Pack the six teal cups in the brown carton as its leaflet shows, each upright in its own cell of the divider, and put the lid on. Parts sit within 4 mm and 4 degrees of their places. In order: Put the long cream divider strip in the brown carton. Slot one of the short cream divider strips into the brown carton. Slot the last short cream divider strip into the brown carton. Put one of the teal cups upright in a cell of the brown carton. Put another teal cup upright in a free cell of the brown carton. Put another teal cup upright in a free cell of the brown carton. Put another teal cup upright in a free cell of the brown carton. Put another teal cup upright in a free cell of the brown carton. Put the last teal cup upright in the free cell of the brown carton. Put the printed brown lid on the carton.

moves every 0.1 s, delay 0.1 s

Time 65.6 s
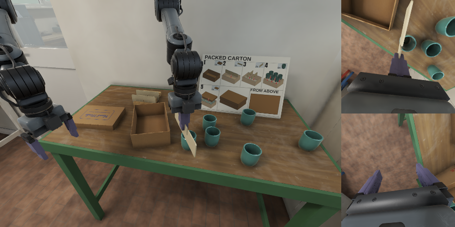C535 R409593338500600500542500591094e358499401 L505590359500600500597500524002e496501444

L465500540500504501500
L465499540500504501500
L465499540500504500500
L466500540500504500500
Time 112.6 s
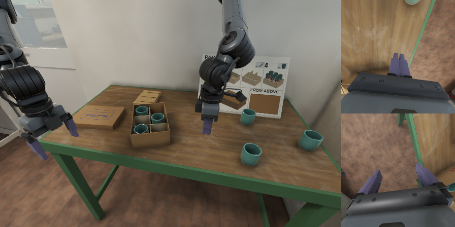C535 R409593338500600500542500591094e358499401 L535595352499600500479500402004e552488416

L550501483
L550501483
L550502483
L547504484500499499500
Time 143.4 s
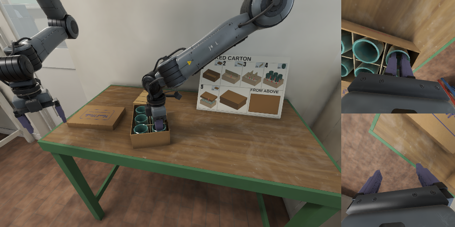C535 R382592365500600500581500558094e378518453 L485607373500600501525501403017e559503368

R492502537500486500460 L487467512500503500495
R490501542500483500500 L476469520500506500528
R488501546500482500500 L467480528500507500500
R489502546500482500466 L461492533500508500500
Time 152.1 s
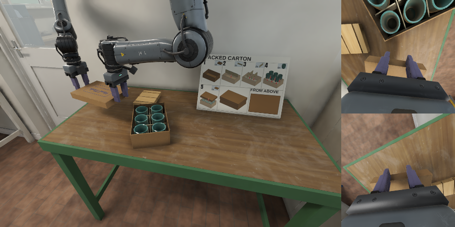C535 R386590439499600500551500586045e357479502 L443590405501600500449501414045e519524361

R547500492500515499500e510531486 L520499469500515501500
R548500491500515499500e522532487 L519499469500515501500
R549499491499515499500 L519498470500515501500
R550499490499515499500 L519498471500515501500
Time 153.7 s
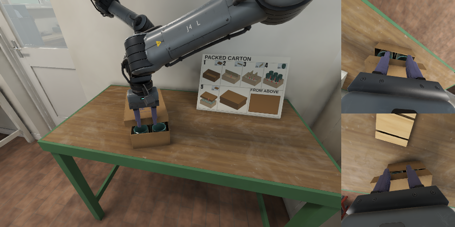C535 R467590425499600501599501515045e427497480 L477590359500600500401500485045e546494328

hold
hold
hold
hold
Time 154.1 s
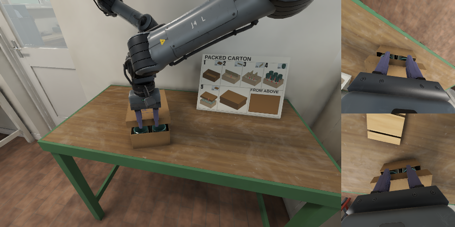C535 R469590424500600501599500513045e428497480 L478590358500600500401500487045e547493328

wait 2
R500509498498500497500 L499505505499500497500
R498519499496500494500 L497510506497500494500
R495521500496500494500 L494512507498500494500
R498518499497500495500 L496512505499500495500
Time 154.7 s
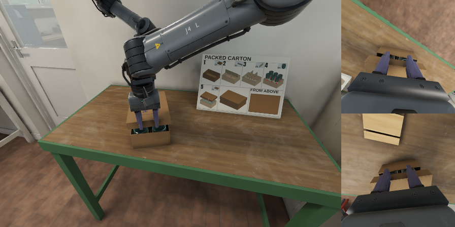C535 R468595425505600498599496513045e422499482 L477593359506600497401505487045e541500330

R501515497497500496500 L500512503
R501512497 L501511503500500499500
R502506496 L502506502
R503502494 L503502500
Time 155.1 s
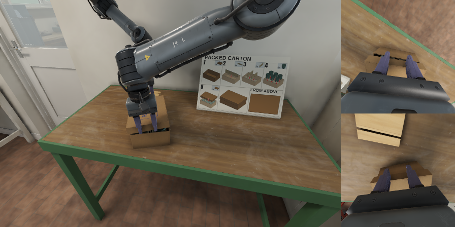C535 R468602425509600496599492513045e420500482 L476598359510599495401509487045e538502331

R503500493 L503500499
R503500494500500500500 L503500500501500501500
R503500495500500501500 L503502501501500502500
R504500495500500502500 L503504501502500502500
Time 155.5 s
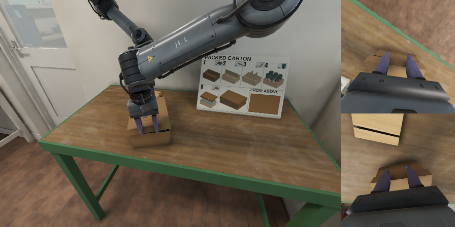C535 R469602424508600497599492513045e422501480 L478598358509600495401508487045e540500330

R503501494501500503500 L502506501503500503500
R502501495501500503500 L502507501503500504500
R502502495501500503500 L502507501503500504500
R502502495501500503500e505505489 L501507502502500503500
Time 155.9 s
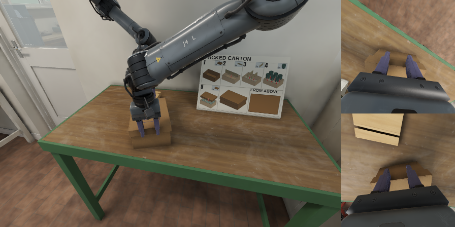C535 R470603424503600499599497513045e425501477 L478601358504600498401504487044e543497328

R502504495501500502500e501507490 L501508502502500503500
R501506496500500501500e498508491 L500509502
R500509497500500501500e495508493 L499510503
R499510498e494508494 L498510504
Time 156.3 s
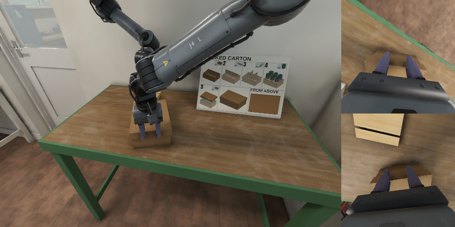C535 R470605423500600501599500513045e425504473 L479605358501600499401501487045e543497328

R499507498 L499506504501500501500
R500502497
hold
hold
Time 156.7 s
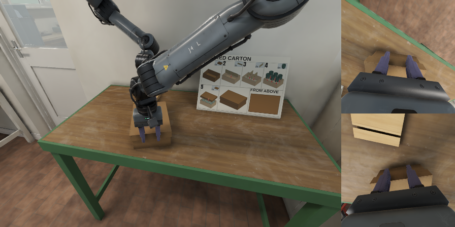C535 R470607424499600501599501513045e424505473 L478607358500600500401500487045e542498328

R500500503 L501499497
R499496509 L501496491
R499483512 L501483488
R499470511 L501469489
R500462516 L502463483
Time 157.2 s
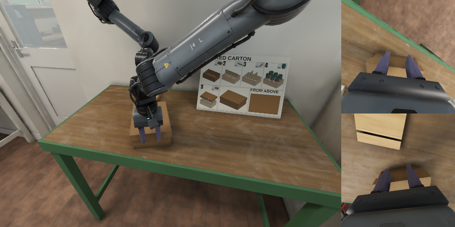C535 R469602427500600500599500513045e422502478 L479602354500600500401500487045e545493327

R499462523 L502463477
R498470524 L501470477
R498480519 L502480481
R499490511 L501490489
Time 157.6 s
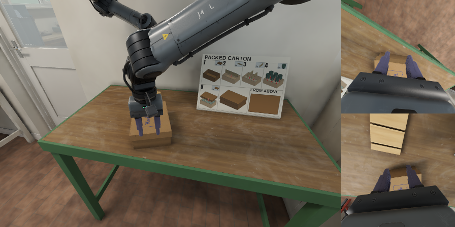C535 R468587436500600500599500513045e420496487 L480587345499600500401499487045e548486323

hold
hold
hold
hold
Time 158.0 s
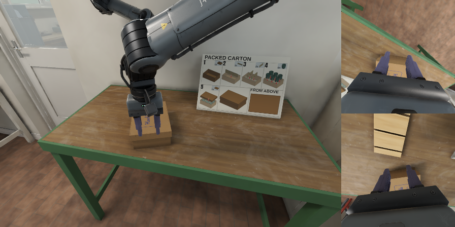C535 R468586438500600500599500513045e419495487 L480586344500600500401500487045e548485323

hold
hold
hold
hold
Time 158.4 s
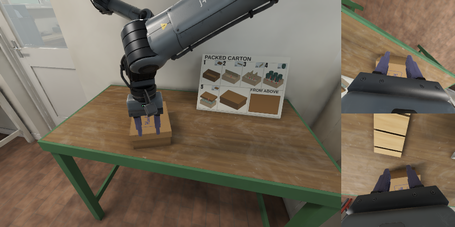C535 R468586438499600500599500513045e419495487 L480586344500600500401500487045e548485323

hold
hold
hold
hold
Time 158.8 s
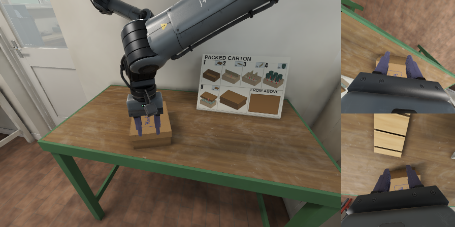C535 R468586438499600500599500513045e419495487 L480586344500600500401500487045e548485323

done
